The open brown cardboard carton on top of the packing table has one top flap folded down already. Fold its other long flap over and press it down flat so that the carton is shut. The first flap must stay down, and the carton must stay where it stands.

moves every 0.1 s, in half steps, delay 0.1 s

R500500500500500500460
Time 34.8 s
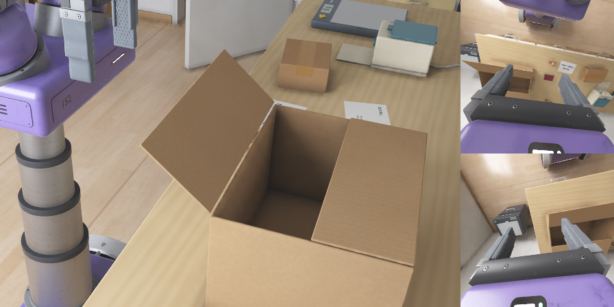C533 R463576417500600500531500595094e401511459 L472552518500600500531500595094e440504585

R502508511499500498460
R505520530499500496460
R512532551498500491500
R516544568496500490500
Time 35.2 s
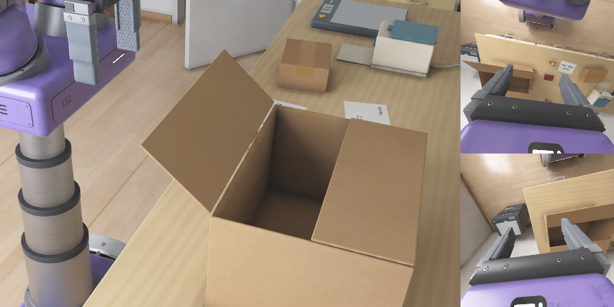C533 R464580423503600499531500595080e398509462 L472552518500600500531500595094e440504585

R516550576495500488460
R517552578497500487460
R517554578497500487460
R517556575497500487460
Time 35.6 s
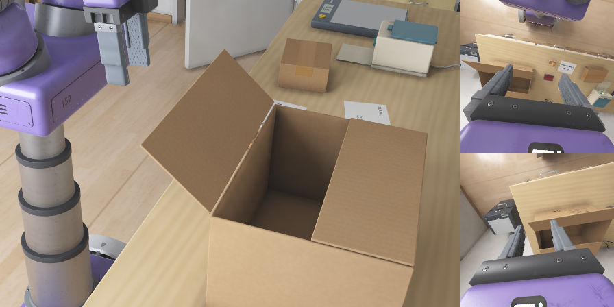C533 R468591440512599496531500595048e394508465 L472552518500600500531500595094e440504585

R519558571495498485460
R520562570495498485466
R522566565497500484500
R524570558496500483500
